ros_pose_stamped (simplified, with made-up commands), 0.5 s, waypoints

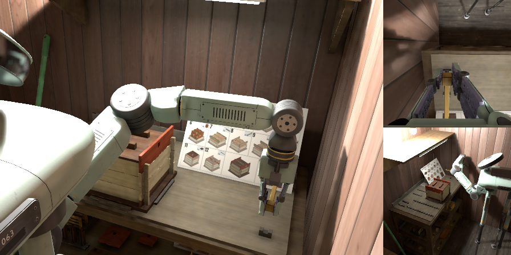R 505 -490 149, 0 0 -100, 15 99 0, 21. Base. Camera -205 -395 663, 90 15 -41, 19 -98 6
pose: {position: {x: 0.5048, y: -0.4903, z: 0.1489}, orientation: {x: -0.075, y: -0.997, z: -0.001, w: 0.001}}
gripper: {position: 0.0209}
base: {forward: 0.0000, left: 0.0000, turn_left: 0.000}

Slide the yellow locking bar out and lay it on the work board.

pose: {position: {x: 0.5072, y: -0.4913, z: 0.0943}, orientation: {x: -0.075, y: -0.997, z: 0.000, w: 0.000}}
gripper: {position: 0.0150}
